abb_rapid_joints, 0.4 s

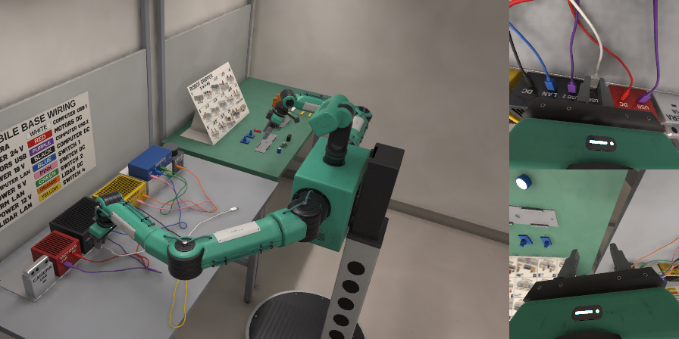R joints 117 93 -103 124 92 -79 12, 470 -450 175, 38 14 -91, -34 94 0, 60. L joints 86 54 -89 75 82 -72 23, 738 447 56, 30 0 -95, -1 100 0, 15. Torso joints 547. Base. Camera -148 1388 1178, 28 -80 -53, -92 -39 9
T_ROB_R: MoveAbsJ [117.4,93.2,-102.8,124.0,92.0,-79.2,11.5], vmax, fine, tool0;
T_ROB_R: g_MoveTo 60.1;
T_ROB_L: MoveAbsJ [86.4,54.1,-88.8,75.4,81.6,-71.5,22.9], vmax, fine, tool0;
T_ROB_L: g_MoveTo 15.4;
Set_torso [547.1];
Set_base [0.0,0.0,0.0];

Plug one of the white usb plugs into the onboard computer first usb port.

T_ROB_L: MoveAbsJ [86.3,53.5,-88.7,74.6,81.6,-71.5,22.6], vmax, fine, tool0;
T_ROB_L: g_MoveTo 0.5;
